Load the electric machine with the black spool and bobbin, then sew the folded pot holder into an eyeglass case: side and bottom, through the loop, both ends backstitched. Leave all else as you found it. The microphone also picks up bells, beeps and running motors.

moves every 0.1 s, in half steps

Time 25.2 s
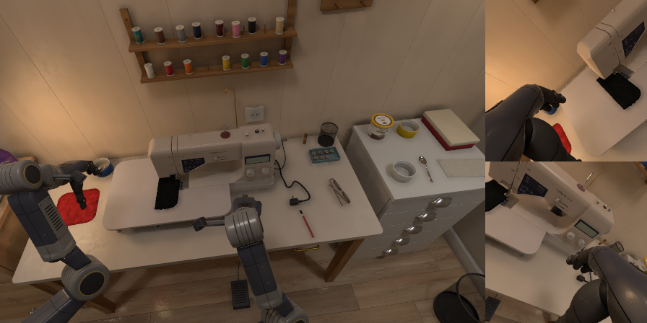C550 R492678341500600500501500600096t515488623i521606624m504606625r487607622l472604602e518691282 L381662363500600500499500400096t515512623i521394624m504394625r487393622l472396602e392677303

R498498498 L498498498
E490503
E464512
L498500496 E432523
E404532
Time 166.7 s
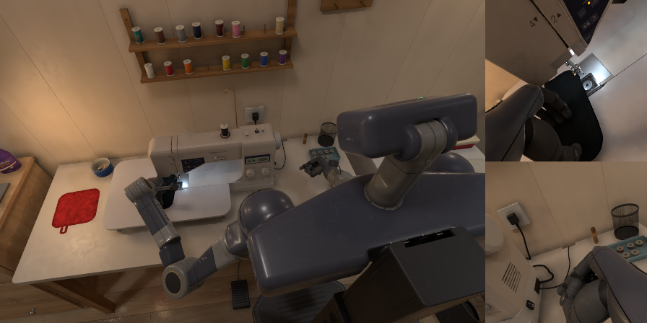C550 R553720423419555522526500597000t522545581i517548624m506544575r490540566l478538559e613715315 L409728396497600497514497401040t515481625i521426626m504426625r488425622l473423609e452694308

L493504496500496500500i500499500
L495504497500496500500
L495502497500496500500
L493502496500496500500
L492504498498496500500
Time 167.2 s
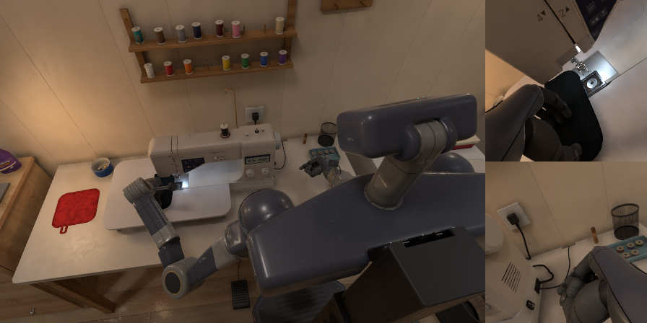C550 R552720423419555522526500597000t522545581i517548624m506544575r490540566l478538559e613715315 L407728395498600497518498402040t515481625i521426626m504426626r488425622l473423609e452693308

L494504499498496500500m500500499
L495504497
L497504497500498502500i499499500
Lt500499499m500499500
hold
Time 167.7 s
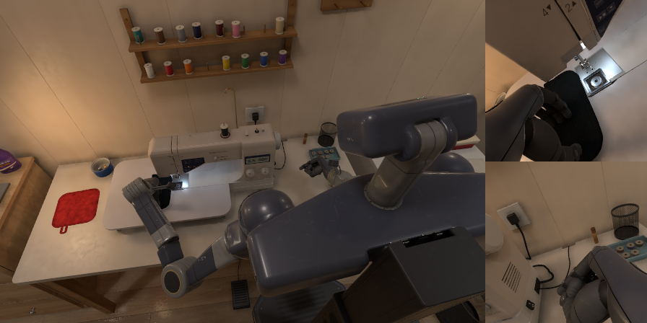C550 R553720423419555522526500597000t522545581i517548624m506544575r490540566l478538559e613715315 L406728395497600497520497402040t515481625i521426625m504426625r488425622l473423609e451693309

Li500499500
L502494498i500499500
L503482497500498498500m500500501
L503476495502494498500t500501501m500499501
L503476495505490497500t501495500i500503500m500501500r500505500l500506500
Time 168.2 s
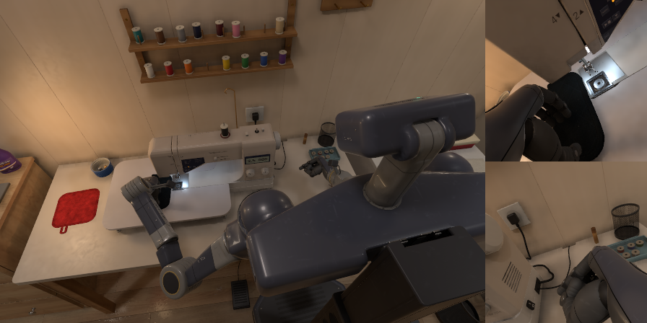C550 R552720423419555522526500597000t522545581i517548624m506544575r490540566l478538559e613715315 L406724395499600498523498403041t515481624i520425625m504425626r488426622l473423609e451692308

L503480497507486495500t500500501i501501500r500499500l500501500
L503482497507484495500t500501500r500499500l500499500
L505484497505484495500
L507486497508484493500r500499500
L507486495508482493500
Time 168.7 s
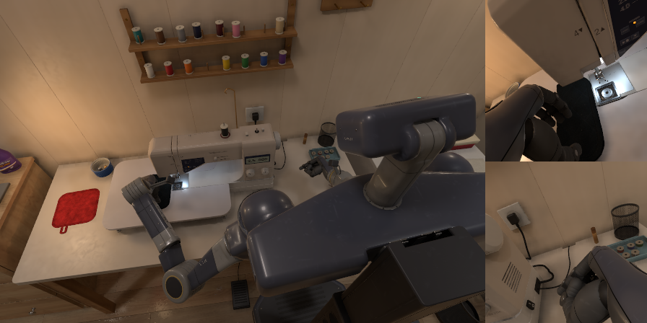C550 R552720423419555522526500597000t522545581i517548624m506544575r490540566l478538559e613715315 L407721395503600504536502407040t515481624i521426625m504426625r488425622l473424610e453694306

L510486494508480493500
L511486496508478493500
R502500498 L511488496510478494500
L513488497510478494500
L515490497510476492500e522522501
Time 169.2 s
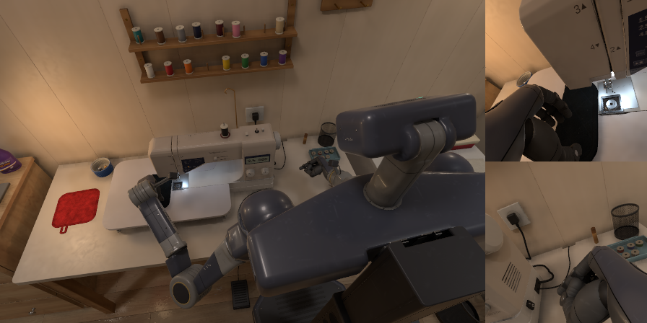C550 R552720423419555522526500597000t522545581i517548624m506544575r490540566l478538559e613715315 L410717394508599514557507418040t515481624i521426625m504426625r488425622l473424610e457698304

L515492497510476492500e526524502
L515494495510476492500e527522500
L513494495510474492500e527522500
L515496495510474490500
L515498497510474490500
